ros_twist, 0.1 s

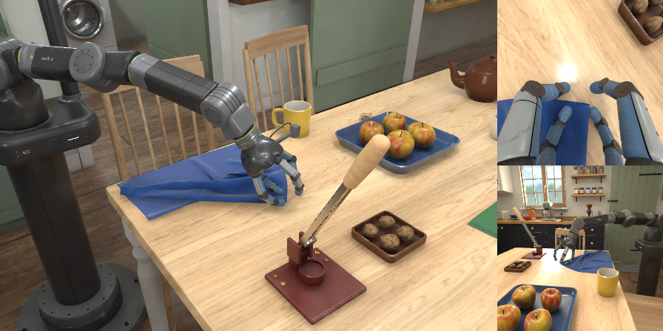R 719 428 26, 36 41 -84, 29 -90 -31, 48, tips 0 -32 146, 32 0 146, 0 32 146, -30 -1 145. Camera 1381 -106 603, -72 47 -51, 56 82 -4

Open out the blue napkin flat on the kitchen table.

twist: {linear: {x: -0.009, y: -0.002, z: -0.006}, angular: {x: 0.00, y: 0.00, z: 0.00}}
gripper: {position: 0.041}
thumb: {thumb_x: 0.000, thumb_y: 0.000, thumb_z: 0.000}
index: {index_x: 0.000, index_y: 0.000, index_z: 0.000}
middle: {middle_x: 0.000, middle_y: 0.000, middle_z: 0.000}
ring: {ring_x: -0.009, ring_y: -0.001, ring_z: 0.000}
